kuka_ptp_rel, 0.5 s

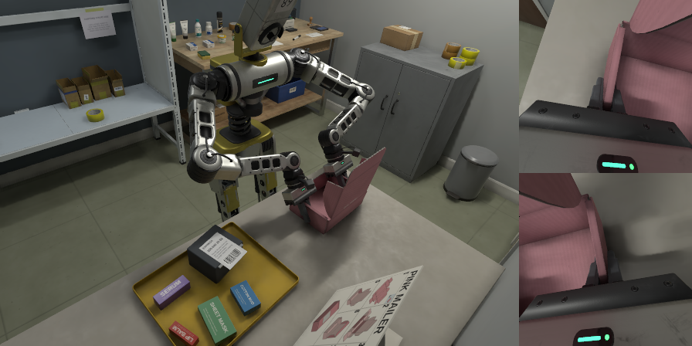R joints 68 35 -97 110 -149 72 -94, 472 -100 883, 56 3 -83, 4 -100 -1, 9. L joints 65 38 -95 114 -153 77 -90, 461 120 884, 58 2 -82, 5 -100 1, 9. Torso joints 466. Base. Camera 927 -754 1684, -58 53 -62, 65 76 4

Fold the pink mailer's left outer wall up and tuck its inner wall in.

R: PTP_REL {A1 0.04, A2 13.42, A3 -1.13, A4 5.61, A5 -0.79, A6 -6.85, A7 -3.78}
R: GRIP(6.6)
L: PTP_REL {A1 0.03, A2 -12.92, A3 0.73, A4 -4.06, A5 0.61, A6 8.01, A7 3.80}
L: GRIP(6.4)
SET_torso({t1 1.0})
